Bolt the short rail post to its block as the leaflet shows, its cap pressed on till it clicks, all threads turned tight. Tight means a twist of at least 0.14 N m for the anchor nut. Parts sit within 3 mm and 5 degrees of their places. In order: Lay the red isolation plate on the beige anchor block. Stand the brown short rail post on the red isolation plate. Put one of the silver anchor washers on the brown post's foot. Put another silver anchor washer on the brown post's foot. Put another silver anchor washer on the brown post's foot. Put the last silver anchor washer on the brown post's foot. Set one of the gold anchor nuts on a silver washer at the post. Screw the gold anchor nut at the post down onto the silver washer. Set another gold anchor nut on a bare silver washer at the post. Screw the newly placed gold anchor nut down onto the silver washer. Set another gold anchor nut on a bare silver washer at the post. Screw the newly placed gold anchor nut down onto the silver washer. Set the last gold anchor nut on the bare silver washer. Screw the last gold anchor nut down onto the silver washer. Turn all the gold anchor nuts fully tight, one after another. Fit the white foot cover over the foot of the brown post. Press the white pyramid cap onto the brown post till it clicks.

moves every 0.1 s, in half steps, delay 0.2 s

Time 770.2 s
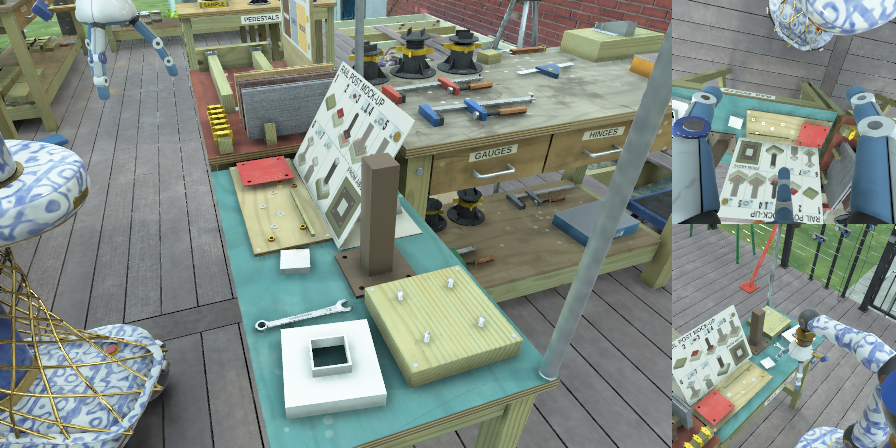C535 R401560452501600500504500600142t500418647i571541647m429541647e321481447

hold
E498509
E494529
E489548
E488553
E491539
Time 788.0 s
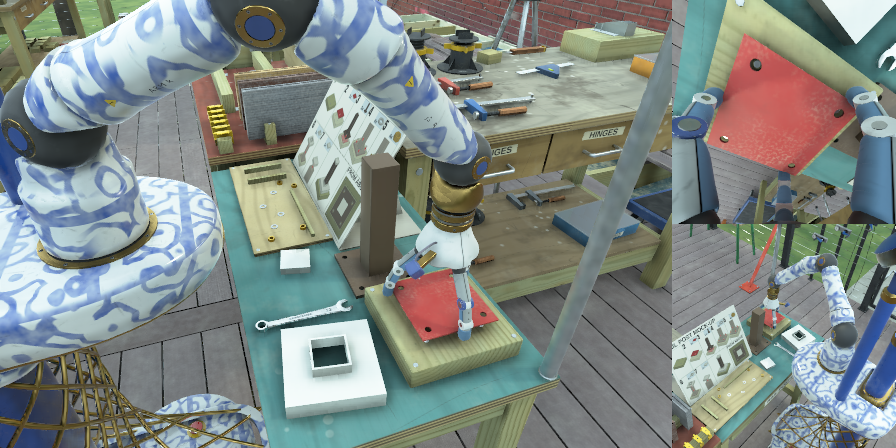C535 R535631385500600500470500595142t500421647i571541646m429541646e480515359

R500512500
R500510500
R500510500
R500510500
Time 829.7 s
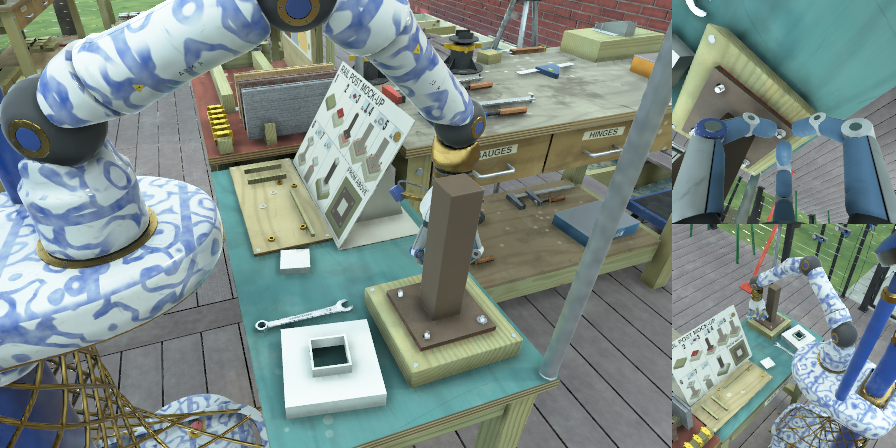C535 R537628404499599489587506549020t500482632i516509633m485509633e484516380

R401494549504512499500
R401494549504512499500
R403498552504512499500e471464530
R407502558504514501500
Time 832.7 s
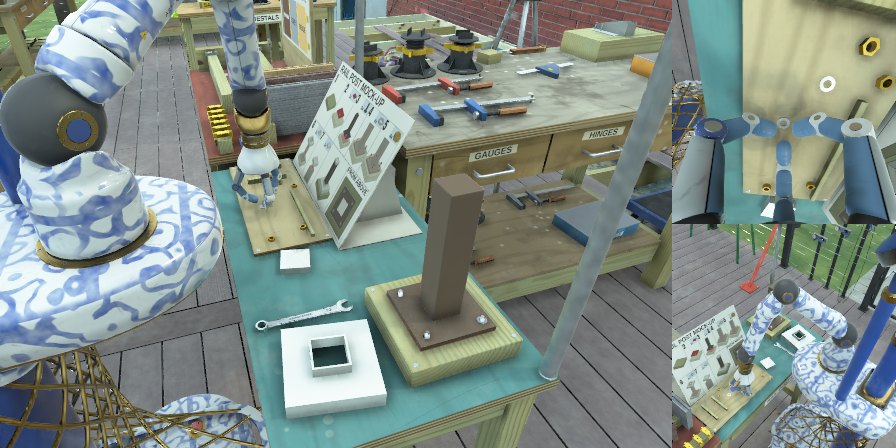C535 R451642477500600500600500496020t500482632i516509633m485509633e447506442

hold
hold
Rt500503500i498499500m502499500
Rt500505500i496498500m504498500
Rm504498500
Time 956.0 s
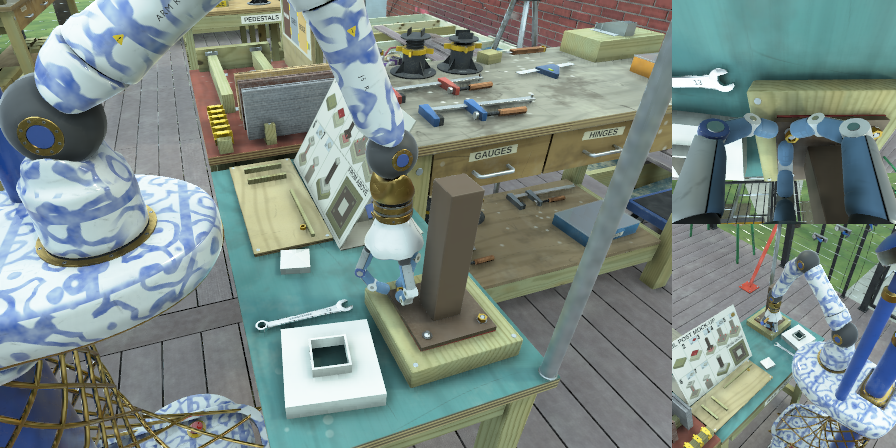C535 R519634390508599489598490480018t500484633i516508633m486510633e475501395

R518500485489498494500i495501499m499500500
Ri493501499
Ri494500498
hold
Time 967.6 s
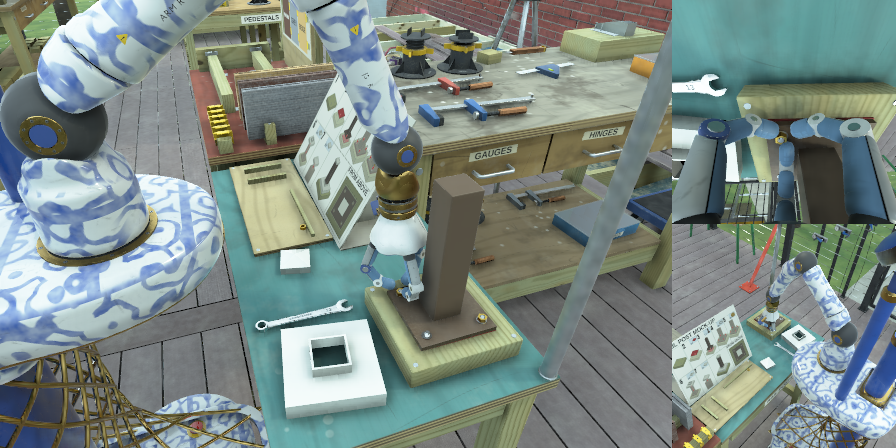C535 R520634392507599490597491479019t500485632i514509632m484512634e475501396

R512498477489496494500t500499500m501498499
R521498480487498494500i497500500m501500500
R528500492m500501500
R523502508501502503500i494500499
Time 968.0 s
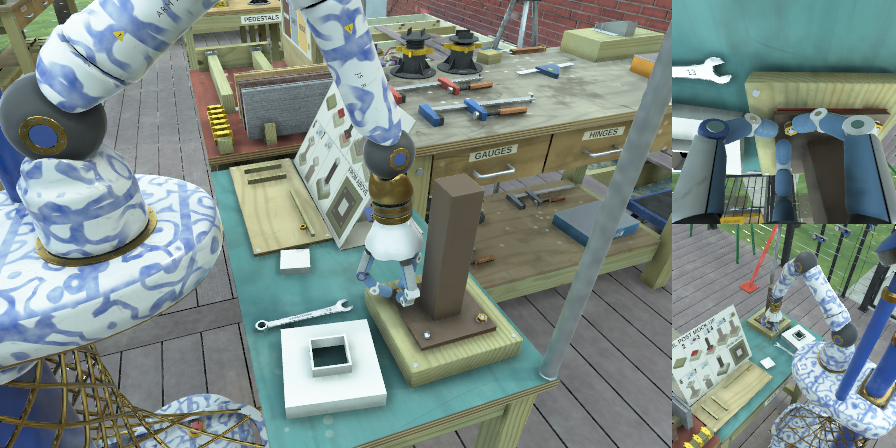C535 R521634388511598484597486483019t500484633i519509634m486507632e474502400

R506500515511500512500i498500499
R491498520518496516500
R492498518516498514500i501500500
hold
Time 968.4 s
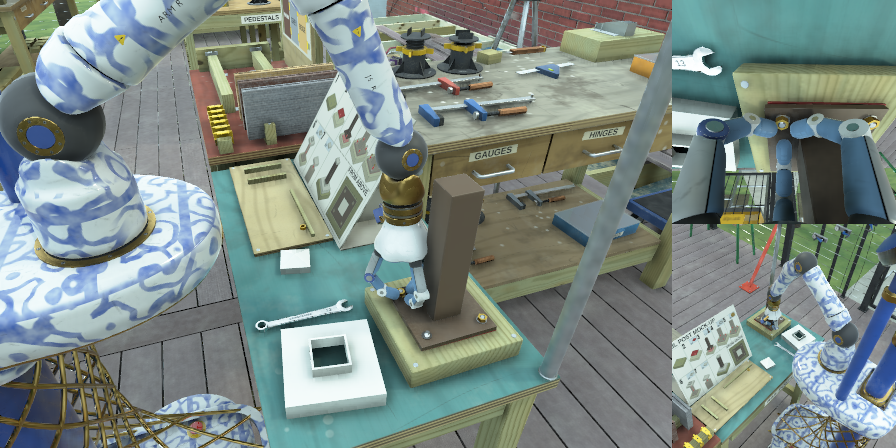C535 R522634388507599486598491483016t500484633i514508632m486508632e475503397

R497500501
R497500501
hold
hold
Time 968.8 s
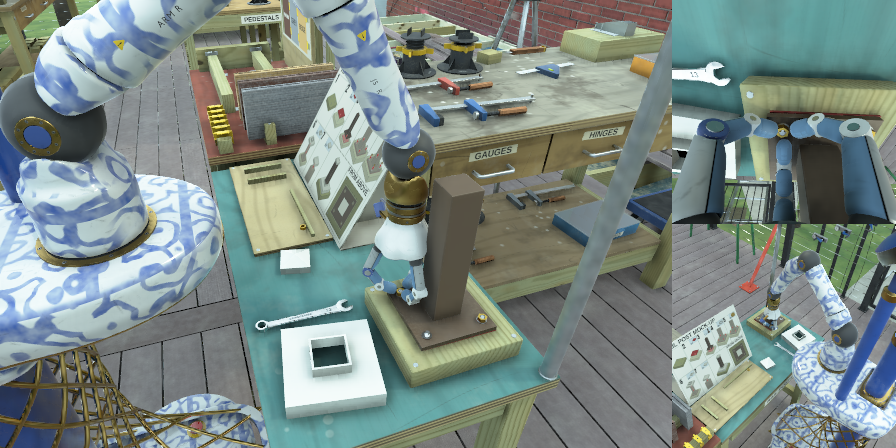C535 R521634391503600492598496483017t500484633i514508632m486508632e476503392

Rt500494500i505503500m495503500
Rt500488500i510505500m490506500
Rt500485501i514508502m486508502
Rt500486505i515509508m484509508
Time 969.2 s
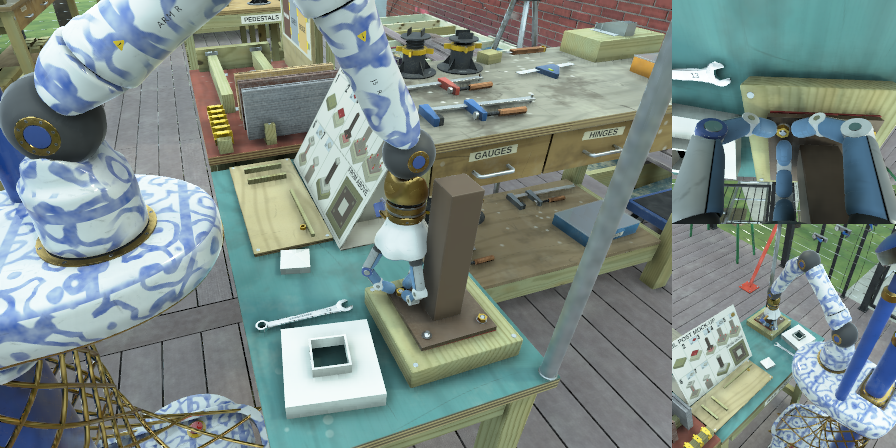C535 R521634391502600493598496483023t500480633i517510632m484510632e476503391

Rt500488509i512507509m488507509
Rt500493507
R500502500i508505506
Ri509505506
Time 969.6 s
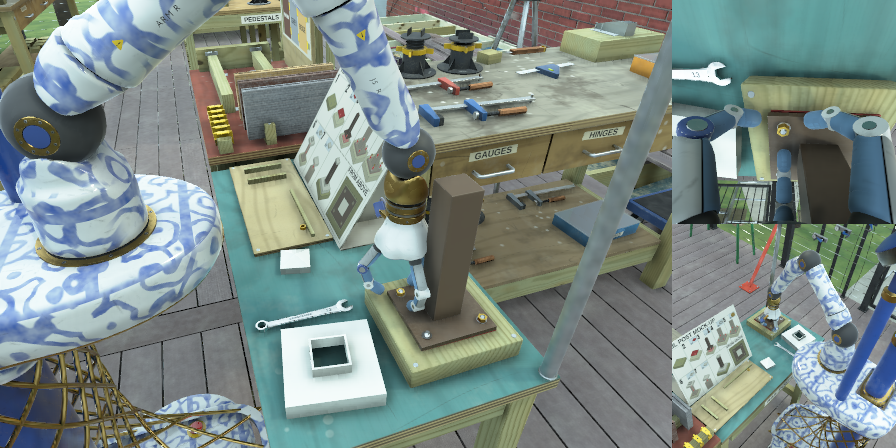C535 R521633391503600493598496483058t500461641i528516638m466520641e476502391

Rt500498501i510506505
Rt500500499i512507505
Rt500500499i513508505
Ri514508505
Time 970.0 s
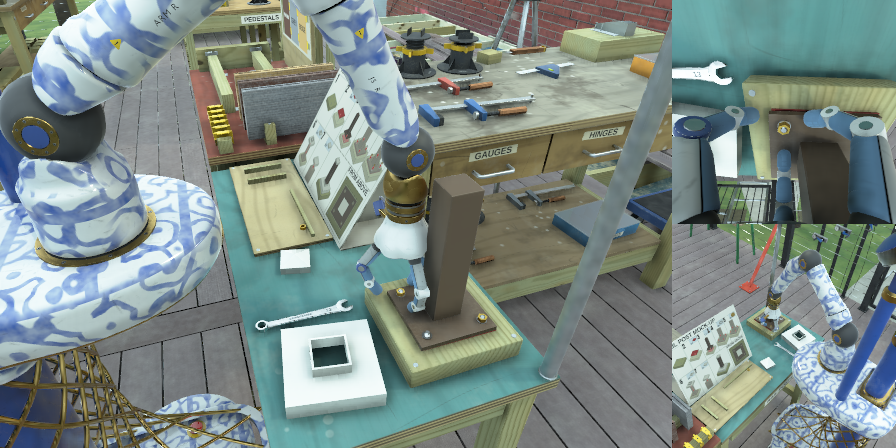C535 R521633390503600493598496483059t500460642i529516640m465520642e476502391

R501504503t500499501i515509505
R501498503i516510505
R499488504i516509504
R496478507
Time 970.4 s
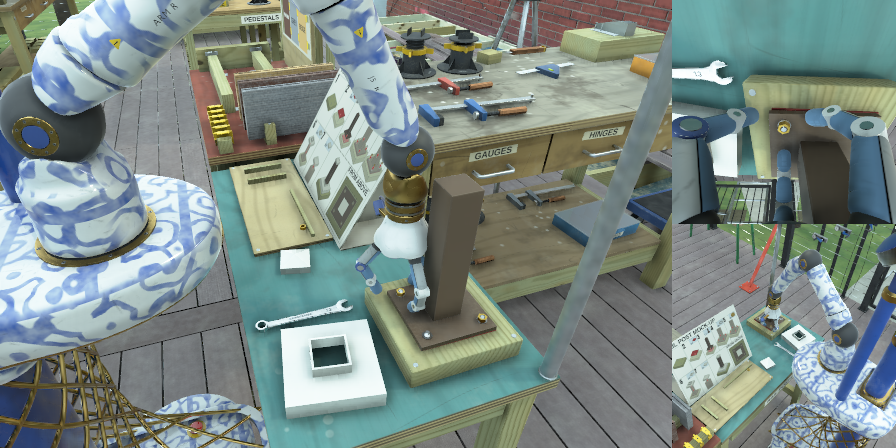C535 R521632391503600493598496483062t500460642i532519642m465520642e476502390

R482470522501496498500i499499499
R461472548501488496500i492495498
R444480572504484495500i491495498
R439488587504480495500i494496498
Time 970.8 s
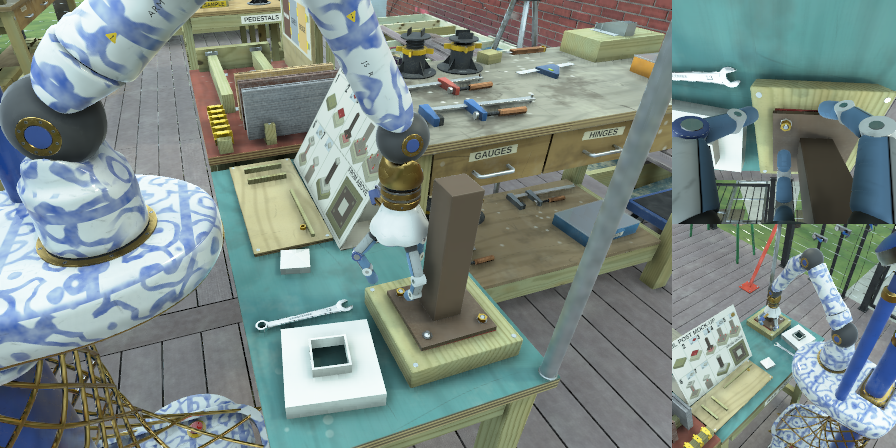C535 R519628394504600494599495485071t500460642i543525644m465520642e473498391

R438492591504478495500
R439496594504478495500
R443502595504478493500
R447504596504478493500
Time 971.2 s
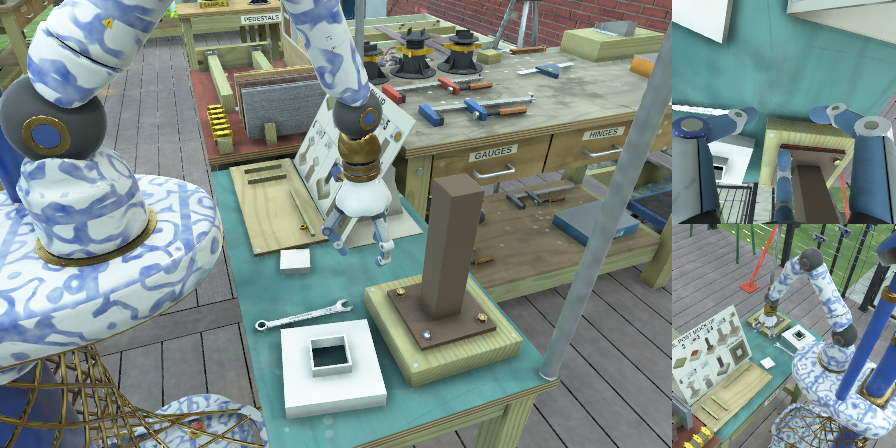C535 R506625413509600497600491499065t500460642i535520642m465520642e465492401

R449506597504478493500
R451508597504478493500
R453512596504478493500
R458512596503480492500
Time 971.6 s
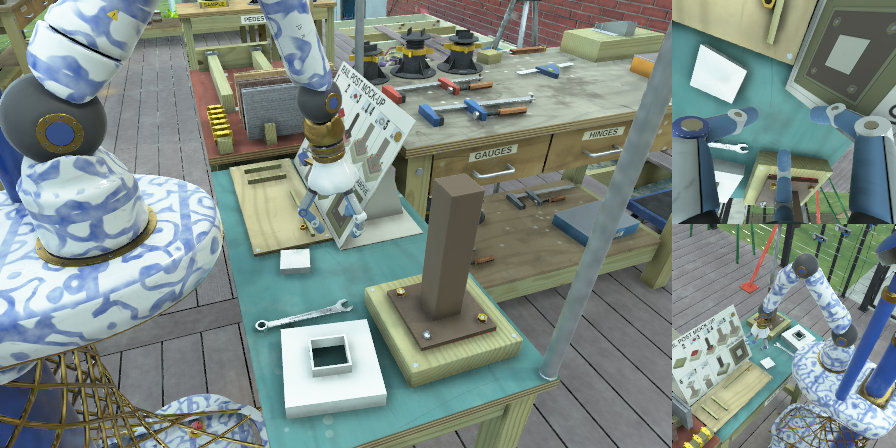C535 R495626433515599502598485515065t500460642i535520642m465520642e457491414

R463512587502482494500
R471514568502486494500
R483518545501492496500
R491522520
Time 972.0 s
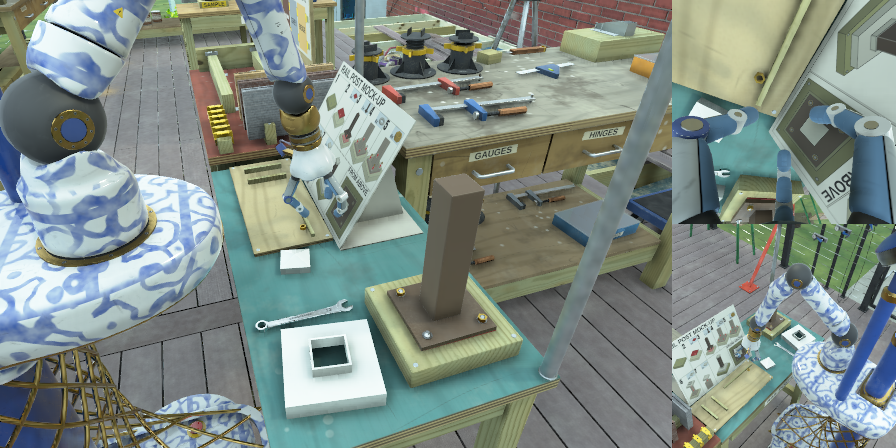C535 R487629453519598505594481528065t500460642i535520642m465520642e448493428

R497520503
R501510498
hold
hold
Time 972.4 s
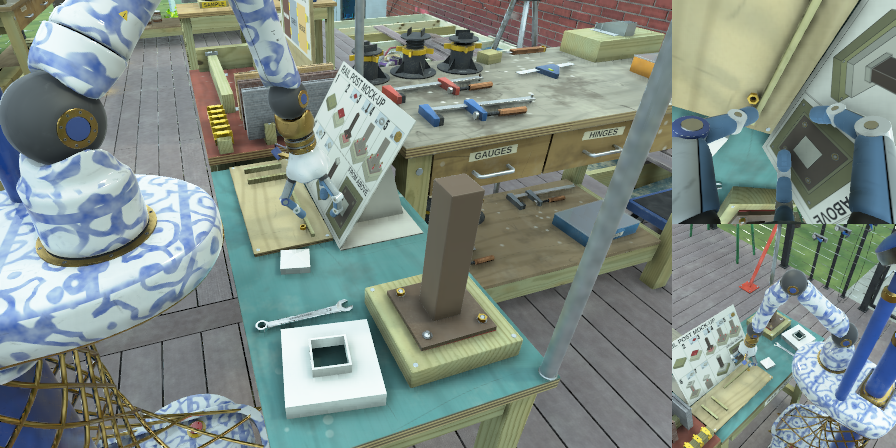C535 R485633457520598506593479530065t500460642i535520642m465520642e446497434

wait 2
R500502500
R500508500
R499510502502498501500
R501510503
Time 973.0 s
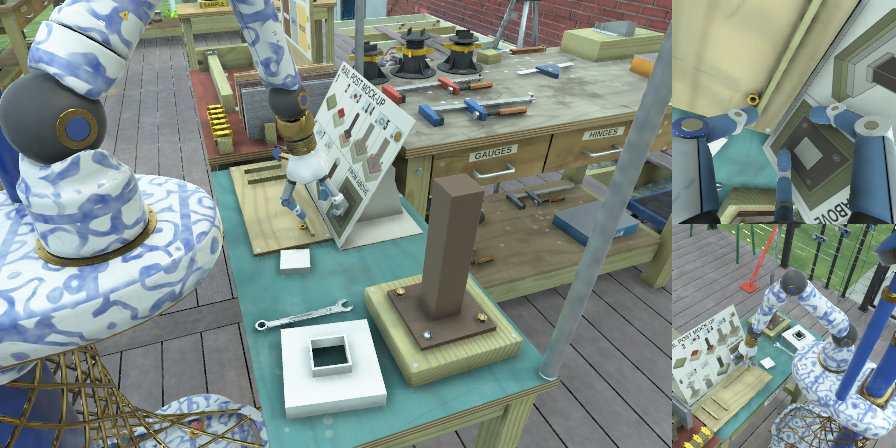C535 R485634457520598506593479530065t500460642i535520642m465520642e447497434

R500512500
R499512502
R499512502
R500510500
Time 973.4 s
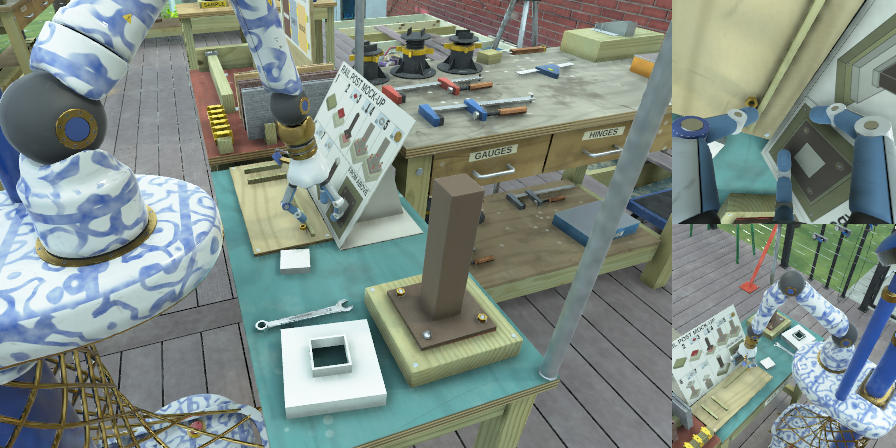C535 R485636458519598507593479531065t500460642i535520642m465520642e448499436

R501512498
R500512500
R500512500
R500498500
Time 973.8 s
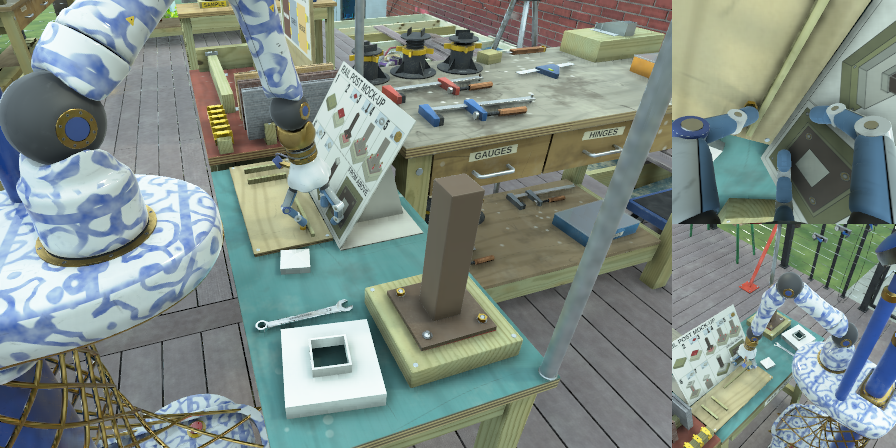C535 R485639457519598507593479531064t500460642i535520642m465520642e449501437

hold
hold
hold
R500500500
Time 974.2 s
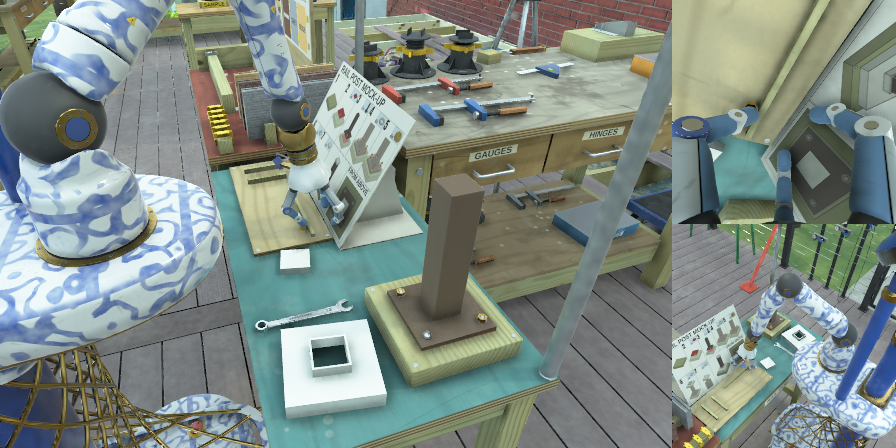C535 R485639458519598507593479531064t500460642i535520642m465520642e449501437

hold
hold
R498500499
hold
R492500497
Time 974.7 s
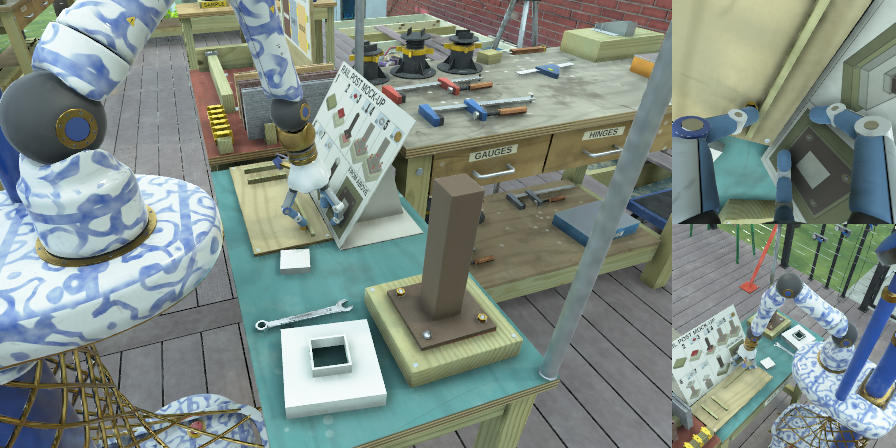C535 R485639458519598507593479531064t500460642i535520642m465520642e449501437

R487502494t500499500
R482500492
R479500493
R477500492
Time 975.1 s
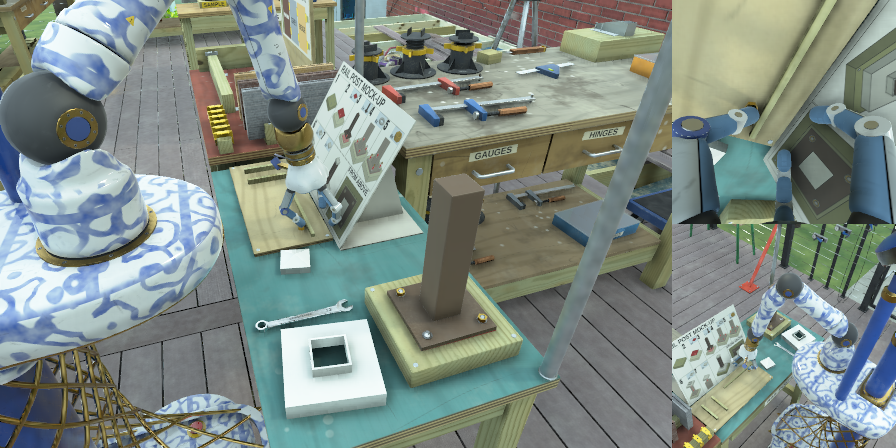C535 R484639457519598507593479531064t500461642i535520642m465520642e448501437

R477500492
R483500494
R489500496
R494494498
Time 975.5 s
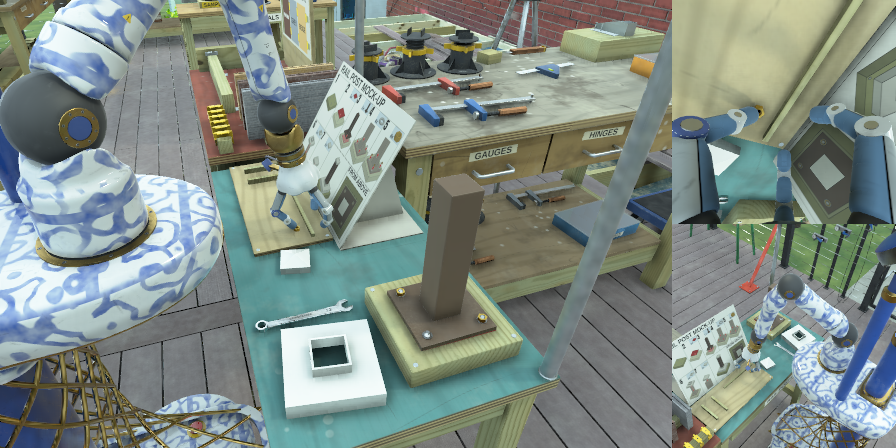C535 R479639456519598507593479531065t500460642i535520642m465520642e445500438

R498486499
R500488500
hold
hold
